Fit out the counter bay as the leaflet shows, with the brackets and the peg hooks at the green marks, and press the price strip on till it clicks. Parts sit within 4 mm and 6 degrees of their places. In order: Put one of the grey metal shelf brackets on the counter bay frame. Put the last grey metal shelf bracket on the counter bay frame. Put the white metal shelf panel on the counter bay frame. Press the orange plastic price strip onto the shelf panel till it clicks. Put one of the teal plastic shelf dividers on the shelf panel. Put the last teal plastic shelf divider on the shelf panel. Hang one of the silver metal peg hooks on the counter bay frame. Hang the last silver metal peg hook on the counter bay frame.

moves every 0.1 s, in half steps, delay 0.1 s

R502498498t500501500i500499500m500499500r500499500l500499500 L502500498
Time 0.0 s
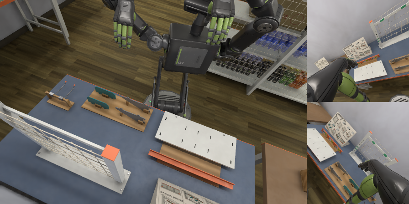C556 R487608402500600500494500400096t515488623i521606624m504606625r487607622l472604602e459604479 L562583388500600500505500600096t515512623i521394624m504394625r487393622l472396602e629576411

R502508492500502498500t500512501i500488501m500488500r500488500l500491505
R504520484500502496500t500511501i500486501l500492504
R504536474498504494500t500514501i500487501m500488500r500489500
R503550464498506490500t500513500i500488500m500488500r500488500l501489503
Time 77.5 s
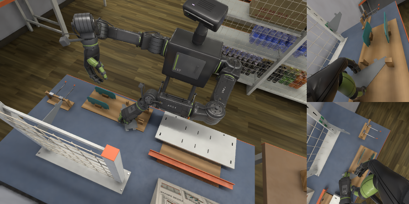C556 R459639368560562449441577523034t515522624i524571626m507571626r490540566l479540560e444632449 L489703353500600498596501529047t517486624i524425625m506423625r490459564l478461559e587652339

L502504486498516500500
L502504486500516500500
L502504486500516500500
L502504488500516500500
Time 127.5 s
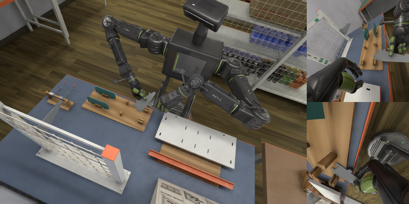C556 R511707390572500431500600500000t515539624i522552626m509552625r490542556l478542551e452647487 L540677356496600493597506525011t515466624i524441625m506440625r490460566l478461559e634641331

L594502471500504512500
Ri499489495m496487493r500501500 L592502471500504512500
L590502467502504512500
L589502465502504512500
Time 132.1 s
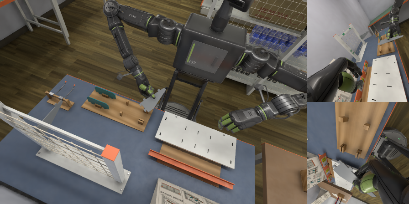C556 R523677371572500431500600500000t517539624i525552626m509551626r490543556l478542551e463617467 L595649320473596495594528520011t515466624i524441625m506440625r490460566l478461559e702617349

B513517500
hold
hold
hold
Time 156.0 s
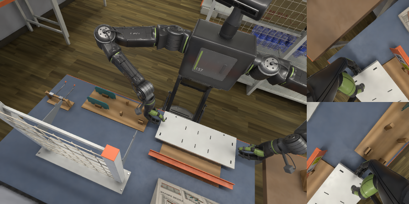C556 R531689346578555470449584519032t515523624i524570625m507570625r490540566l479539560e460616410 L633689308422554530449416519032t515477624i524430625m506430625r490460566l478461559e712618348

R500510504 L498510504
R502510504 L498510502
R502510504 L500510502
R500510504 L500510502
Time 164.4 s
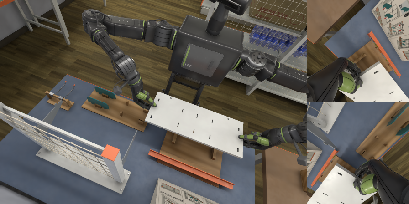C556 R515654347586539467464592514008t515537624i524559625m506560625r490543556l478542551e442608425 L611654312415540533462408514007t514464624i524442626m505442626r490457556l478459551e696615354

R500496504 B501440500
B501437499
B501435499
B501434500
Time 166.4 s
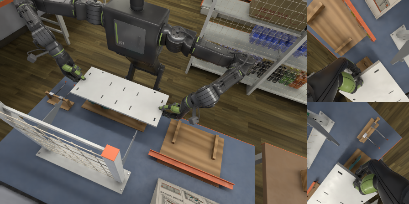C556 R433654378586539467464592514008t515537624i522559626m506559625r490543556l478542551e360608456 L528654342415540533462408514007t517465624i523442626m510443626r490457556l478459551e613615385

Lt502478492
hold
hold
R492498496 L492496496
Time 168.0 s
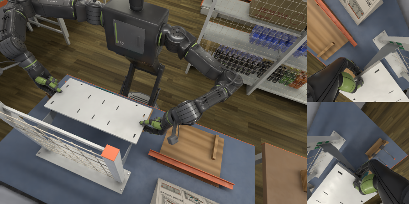C556 R410654355586538466463592510008t515537624i522559626m506559625r490543556l478542551e362608444 L506654320414540531464408516007t517465624i523442626m510443626r490457556l478459551e595624360

R477498462498500502500e509496464 L479500460m495518489
R482496472 L484498470
R488496482498502502500 L490496482498500500500
R494496490 L496494492
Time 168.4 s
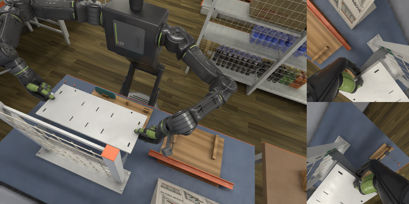C556 R407655348586538466462592509008t515537624i522560626m506559625r490543556l478542551e363608439 L503655313414540531464408517007t516465624i523442626m507443626r490457556l478459551e589625356

hold
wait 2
R500496504
R500496502
R500496498 L500496498
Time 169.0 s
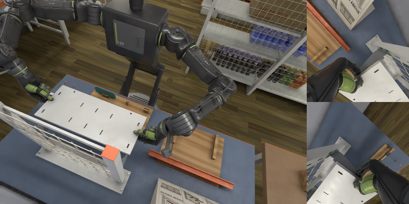C556 R406655347586538465462592509008t515537624i522560626m506559625r490543556l478542551e363608438 L502655312414540530464408518007t516465624i523442626m507443626r490457556l478459551e589625356

R498496494 L498498494
R496496492 L496498492
R496496492 L496496492
R498496494 L496494492
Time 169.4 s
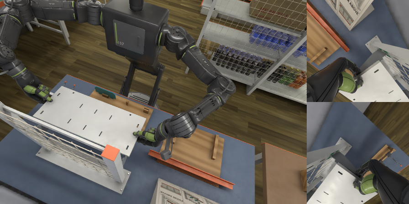C556 R406655345586539465462592509008t515537624i522560626m506559625r490543556l478542551e363608436 L501655310414540531464408518007t516465624i523442626m507443626r490457556l478459551e587625354

R498496494 L496496492
R496496494 L496496494
R496496492t500520492 L496496494
R496496492 L496496492t502479492i499512496m498517490
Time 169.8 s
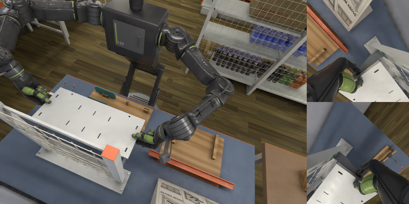C556 R405654343586539465462592509008t515537624i522560626m506559625r490543556l478542551e364608435 L501655308414540531464408518007t516465624i523442626m507443626r490457556l478459551e585625354

R496498492 L496496492
R496498494 L496496492
R496498494 L498498492m503514492
R496500494 L498500494e490496494
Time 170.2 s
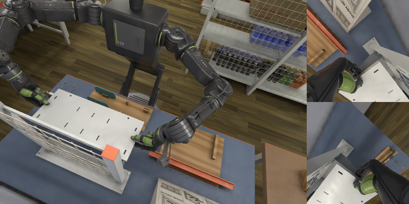C556 R404655341586538465462592509008t514537624i522560626m506559625r490543556l478542551e365608432 L500655305414540531464408518007t515465624i525442626m503443626r490457556l478459551e583625352

R496500494 L496502494e490496494
R496500494 L496502494m499517490e490498494
R496502494 L498504494
R498502496 L498502494
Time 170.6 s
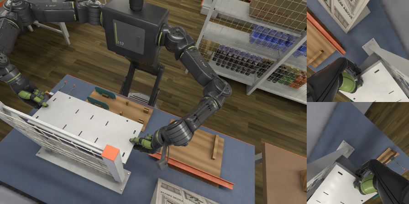C556 R403656339586539465462592509008t514537624i522560626m506560625r490543556l478542551e365608431 L499656304414540531464408518007t516465624i525442626m506442626r490457556l478459551e582625351

R500504496 L500504496
R500504498 L500504498
R500502498 L500504498
L500502500
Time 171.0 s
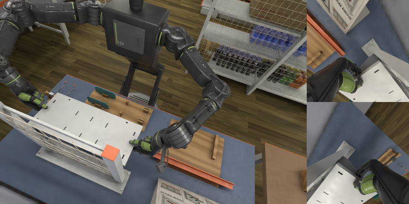C556 R403657338586539465462592509008t514537624i522560626m506560625r490543556l478542551e366609430 L498657302414540531464408518007t516465624i525442626m505442626r490457556l478459551e581625351

hold
hold
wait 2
Lt501480493i497513495
L502496504
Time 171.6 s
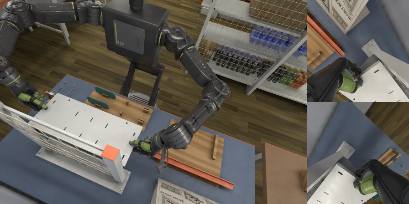C556 R403657337586539465462592509008t514537624i522560626m506560625r490543556l478542551e366609429 L498658302414540530464408518007t516465624i525442626m505442626r490457556l478459551e581626351

R502496504
hold
hold
hold
R500498500 L500496502
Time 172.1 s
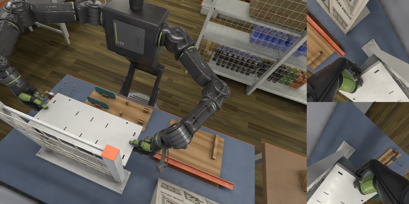C556 R403657337585539465462592509008t514537624i522560626m506560625r490543556l478542551e366609429 L499658302414540530464408518007t516465624i525442626m505442626r490457556l478459551e581626351

R500500500502500500500 L498496498502500498500
L498498498
R500500502
R502502504 L500500504
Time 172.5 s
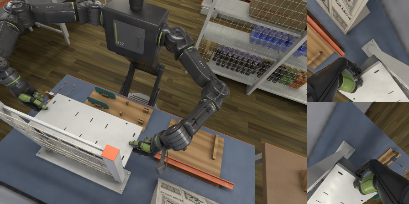C556 R403658337586539466462592510008t514537624i522560626m506560625r490543556l478542551e366610429 L498658301414540531464408517007t516465624i525442626m505442626r490457556l478459551e580626350

R502502504 L502500504
R502502502 L500500504
R500504500 L500502502
R500504500 L500504502
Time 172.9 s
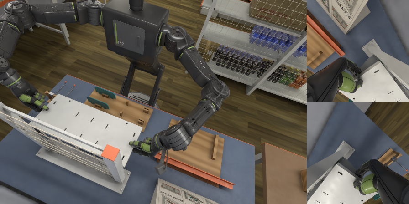C556 R403659337586539466462592510008t514537624i522560626m506560625r490543556l478542551e366610429 L498659301414540531464408517007t516465624i525442626m505442626r490457556l478459551e580626350

R500504500 L500504502t500480492i496514494
R500502502 L500504502
R502502502 L500504504
R502502504 L502502504
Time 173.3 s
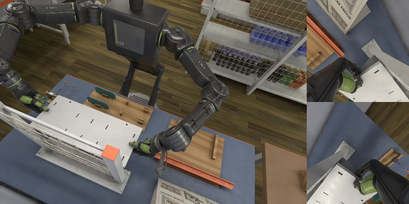C556 R403661337586539466462592510008t514537624i522560626m506560625r490543556l478542551e366611428 L498661301414540531464408517007t515465624i525442626m504442626r490457556l478459551e580627350

R502502504 L502500502
R500502502 L500500502
R500502502 L498502502
R500496502 L500496502
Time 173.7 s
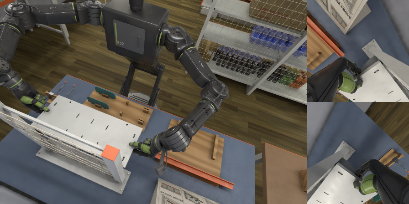C556 R403661337586539466462592510008t514537624i522559626m506559625r490543556l478542551e366611428 L498662301414540531464408517007t515465624i524442626m504443625r490457556l478459551e580627350

hold
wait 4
R502498502500500500500t500515495i499488496m500491496 L500498504500500500500t500484495i497511496m501512494
R502500502t500505499i500496499m500497499 Lt500495499i499504499m501504498
Rt500499500i500501500m500501500 Lt500501500i500499500m500499500
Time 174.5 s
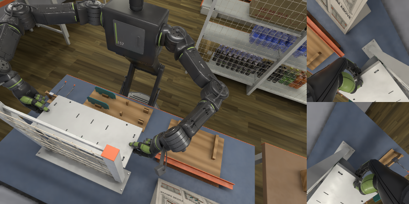C556 R403661337586539466462592510008t514537624i522559626m506559625r490543556l478542551e366611428 L498662301414540531464408517007t515465624i524442626m505443625r490457556l478459551e580627350

R502500502t500497500i499503500m500503500 Lt500503500i500497500m499497500
Rt500495500i499505500m500505500 Lt500505500i500496500m499496500
Rt500489500i500510500m500510500r500500503l501498502 Lt500511500i500489499m500490499r500502504l500500503
Rt501490500i501507500m500507500r500499503l500499503 L502500502t500508500i500491499l500501503
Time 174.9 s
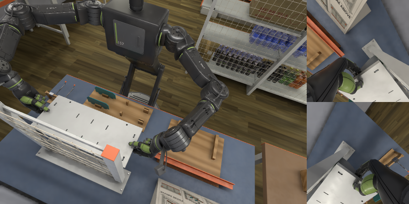C556 R403661337586539466462592510017t514532624i522564626m506564626r490543556l478542551e366611428 L498661301414540531464408517016t515469624i524438626m505438626r490457556l478459551e580627350

Rt501494500r500498507l501498506 Lt500504500i500495499m501494499r500502507l501502506
Ri501500500r500499504l500499505 Lm501499500l500501503
Rl500500503 Lr500500504l500500503
Rr500500502l500500502 Li499500500r500500502l500500502
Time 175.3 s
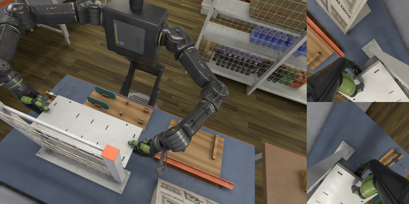C556 R403662337586539466462592510030t515524624i523570626m506569626r490541562l479539557e366611428 L498662301414540531464408517029t515475624i524431625m505431625r490460562l479460556e580627350

Lr500500502
Rr500500502 Lr500500502l500500502
Rr500500502l500500501
Ll501500501
Ll501501501
Rr500499501
hold
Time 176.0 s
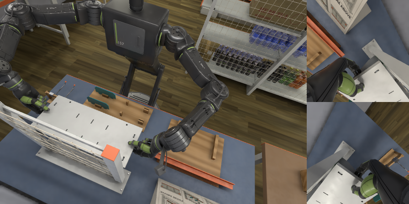C556 R403662337586539466462592510030t515524624i523569626m506569626r490540566l478540559e366611428 L498662301414540531464408517029t515475624i523431625m506431625r490459566l479461560e580627350

hold
R494496504 L504496500
R488496508 L510494498
R480496510 L516494496
R476496512 L520496494
R478496512 L526496492
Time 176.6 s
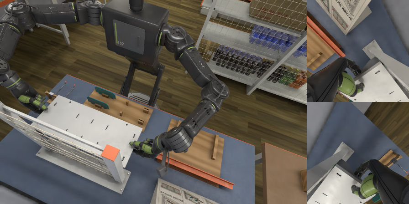C556 R399661338586539466462592510030t515524624i523569626m506569626r490540566l478540559e365612430 L501661300414540531464408517029t515475624i523431625m506431625r490459566l479461560e581627351

R482498510 L528496492
R490498506 L518496496
R498498504
hold
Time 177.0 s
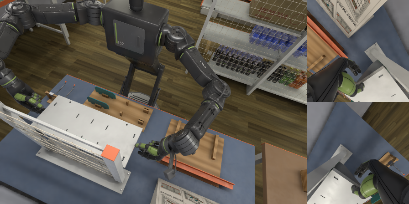C556 R396661339586539466462592510030t515524624i523569626m506569626r490540566l478540559e365612431 L505661299414540531464408517029t515475624i523431625m506431625r490459566l479461560e582626351

hold
L506496500496504498500t500498500i500502500m500502500
L516494498492508496500t500495499l500500499
L526494496488512494500t500499500
L534494495486518494500t500493499i500502500m500503499r500500499
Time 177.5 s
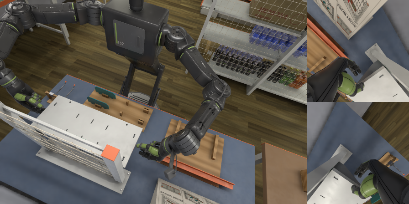C556 R396661339586539466462592510030t515524624i523569626m506569626r490540566l478540559e365612431 L507660298416543533462410522025t515472624i523432625m506433625r490459566l479461559e582626352

L540494493484522492500t500502500i500499500m501500500r500501500
L542494493480522490500t500495499i500502499m500503499r500500499
L540500495480524490500t500503501i500500501m500499501r500500501l500500501
L538504499480524490500i500500501
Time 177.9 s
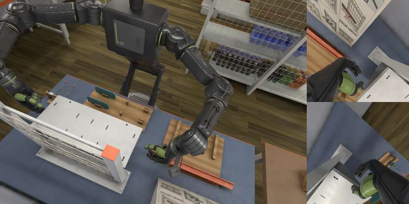C556 R396661339586539466462592510030t515524624i523569626m506569626r490540566l478540559e365612431 L517660297425553539462416540020t515470623i523434625m506435624r490460565l479461559e585624353

L536506499480522490500
L534506499480524492500
L534508497480524492500t500501500
L534508497480524490500
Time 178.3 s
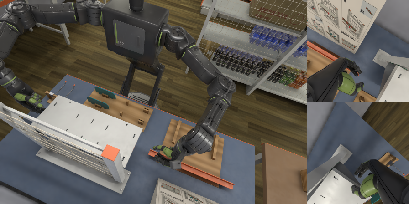C556 R396661339586539466462592510030t515524624i523569626m506569626r490540566l478540559e365612431 L525662296437564544465426558024t515472624i523433626m506434625r490460566l479461560e588623355

L534508497480522490500
L534510497480522490500
L534510499480524490500
L534508499480524492500
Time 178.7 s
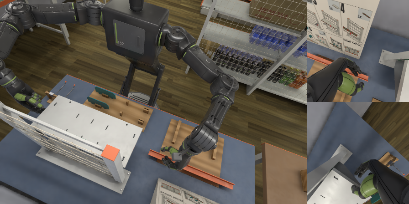C556 R396661339586539466462592510030t515524624i523569626m506569626r490540566l478540559e365612431 L533665294450575543472439574025t515473624i523433626m506434625r490460566l479461560e592623358

L532506498480524492500
L532506498478522490500
L530508500478522490500
L532510500480524490500
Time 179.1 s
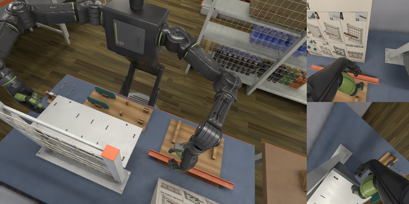C556 R396661339586539466462592510030t515524624i523569626m506569626r490540566l478540559e365612431 L541668293463585538482453587025t515473624i523433626m506434625r490460566l479461560e596623362

L534510503480524490500
L536510503480522492500
L534510503480522492500
L534508503480524490500
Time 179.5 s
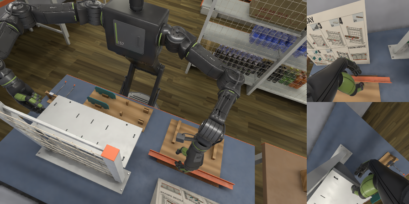C556 R396661339586539466462592510030t515524624i523569626m506569626r490540566l478540559e365612431 L549671293476592531496467594025t515473624i523433626m506434625r490460566l479461560e601623367

L534508501480524490500
L534508499480524492500
L534508501480522492500
L534508501480522490500
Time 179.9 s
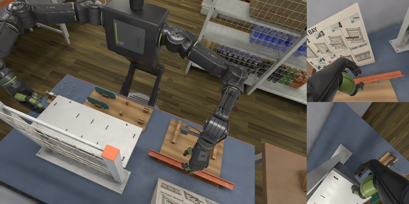C556 R396661339586539466462592510030t515524624i523569626m506569626r490540566l478540559e365612431 L557674292487597520512482598025t515473624i523433626m506434625r490460566l479461560e606621373

L534508501480524490500
L534510501480524492500
L532516502482520492500
L528524502484518492500
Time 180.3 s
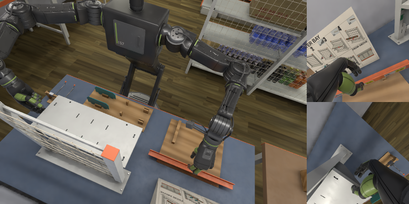C556 R396661339586539466462592510030t515524624i523569626m506569626r490540566l478540559e365612431 L564676291496600508526493596025t515473624i523433626m506434625r490460566l479461560e609620377

L518532502490512496500
L508532502496506498500
L500520502
L498506504498500500500
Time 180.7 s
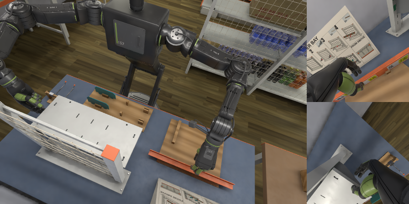C556 R396661339586539466462592510030t515524624i523569626m506569626r490540566l478540559e365612431 L568682291500600501535499594025t515473624i523433626m506434625r490460566l479461560e610620380

hold
hold
hold
hold
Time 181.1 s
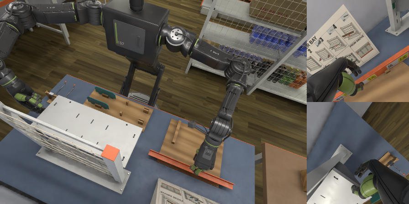C556 R396661339586539466462592510030t515524624i523569626m506569626r490540566l478540559e365612431 L568684291500600500535500594025t515473624i523433626m506434625r490460566l479461560e611620380

L498496500
hold
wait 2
L500498502t500497499i500503499m500502499
L500502500t501489497i500506498m500505498r500500498l500500498
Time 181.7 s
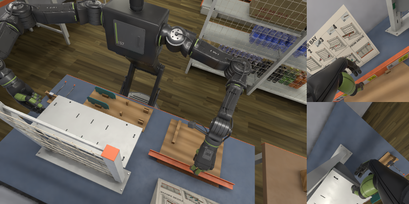C556 R396661339586539466462592510030t515524624i523569626m506569626r490540566l478540559e365612431 L568683291500600500535500594025t515473624i523433626m506434625r490460566l479461560e611620380

L500506498t500497499i500502499m500502499r500500499l500500499
L498508498t501490498i500505499m500504499r500500498l500499498
L498508498t501485495i499508498m500507497r500500497l501500497
L500508498502500500500t502481493i499510497m500509496l501499497
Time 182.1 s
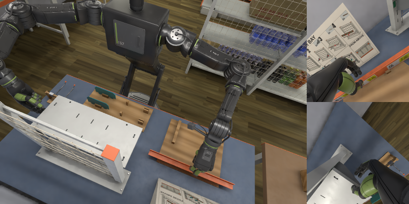C556 R396661339586539466462592510030t515524624i523569626m506569626r490540566l478540559e365612431 L568686290500600500535500594005t516461621i523441624m506440623r490460564l479461557e610621379

L500508498t499508503i500496502m500497502r500500502l500500502
L498510498i501494503m500494504r500500502l500500502
L498510500t499514505l500501502
L500510500r500500501l500500501
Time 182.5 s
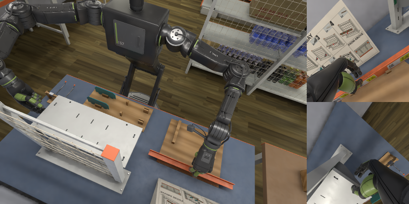C556 R396661339586539466462592510030t515524624i523569626m506569626r490540566l478540559e365612431 L568688289500600501535499594014t515467624i524438626m506438625r490460565l479461558e609622378

L500508500
L498508502
L498508502
L498508500
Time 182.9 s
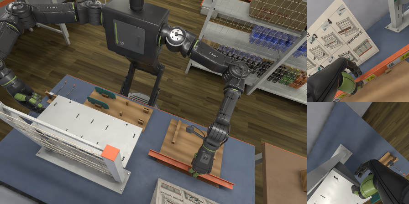C556 R396661339586539466462592510030t515524624i523569626m506569626r490540566l478540559e365612431 L568691289500600501535499594016t515469624i524438626m506437625r490460566l478461559e609623377

L498508500
L500508502
L500508502
L500508504
